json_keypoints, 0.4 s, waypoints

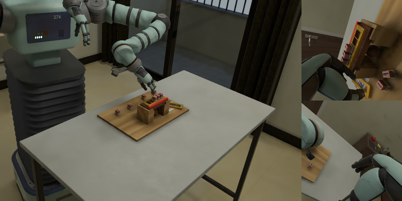R 339 50 1092, 0 0 -100, 100 0 0, 81, tips 13 -10 103, 18 89 104, 3 89 105. L 468 295 875, -14 44 -89, -95 -31 0, 14, tips 13 -21 104, 13 -57 105, 6 -37 61. Camera 1392 -399 1489, -69 53 -50, 57 82 9
{"right": {"points": [339.7, 49.8, 1212.0, 289.0, 49.6, 1092.2, 389.6, 49.6, 1091.8], "thumb": [12.6, -10.2, 103.3], "index": [17.8, 89.0, 104.3], "middle": [3.4, 89.5, 105.3]}, "left": {"points": [484.6, 242.3, 981.3, 451.7, 290.3, 875.0, 483.7, 300.7, 875.1], "thumb": [12.6, -21.1, 104.0], "index": [13.1, -57.2, 104.9], "middle": [5.7, -37.4, 60.9]}}

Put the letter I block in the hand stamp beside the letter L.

{"right": {"points": [339.5, 50.0, 1212.0, 288.9, 49.9, 1092.1, 389.5, 49.9, 1091.9]}, "left": {"points": [484.0, 242.1, 924.6, 447.7, 293.1, 820.8, 479.8, 304.3, 820.6], "thumb": [12.5, -21.1, 104.0], "index": [13.0, -57.1, 104.9], "middle": [5.7, -36.4, 62.2]}}
